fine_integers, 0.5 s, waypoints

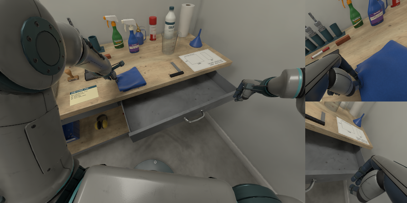R 458 -357 230, 0 -1 -100, 98 -18 0, 5, tips 15 38 122, 21 58 122, 4 58 123, -12 58 120, -27 60 108. L 576 277 173, 12 -16 -98, -81 -59 0, 0, tips 17 -45 122, 16 -61 122, 6 -38 85, -8 -29 71, -16 -31 62. Camera 122 8 609, 58 6 -81, 10 -100 0
45764,-35677,23020,24068,20043,-163,510,1494,3758,12180,2066,5763,12175,413,5774,12285,-1249,5798,11985,-2745,5966,10781,57570,27707,17251,27097,-13748,2808,0,1700,-4549,12170,1589,-6091,12198,595,-3758,8533,-817,-2945,7110,-1633,-3090,6209

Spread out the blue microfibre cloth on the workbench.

45772,-35693,23004,24072,20044,-163,512,1522,3805,12223,2066,5747,12215,411,5767,12286,-1250,5791,11986,-2740,5961,10782,58838,27048,20653,27125,-13774,2924,0,2002,-7412,10468,2089,-3391,11098,684,-3553,8095,-809,-2881,6468,-1648,-3042,5751
